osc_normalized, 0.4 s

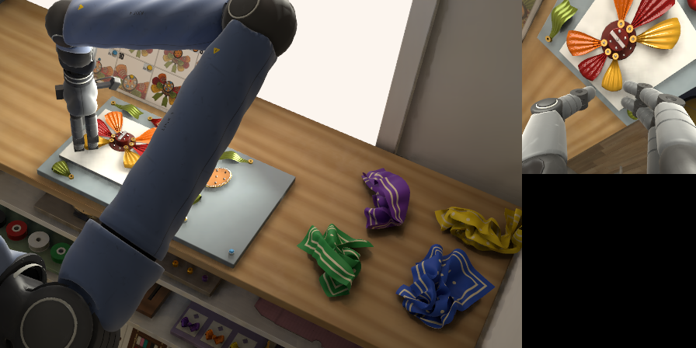R 628 158 74, 10 10 -99, -73 -67 -14, 44, tips 0 -34 177, 15 33 179, -15 33 178. Camera -436 -730 1416, 63 27 -73, 47 -88 8

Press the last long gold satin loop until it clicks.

[0.174, -0.030, 0.033, 0.189, 0.235, 0.112, 0.42, 0.000, 0.000, 0.000, 0.000, 0.000, 0.000, 0.000, 0.000, 0.000]
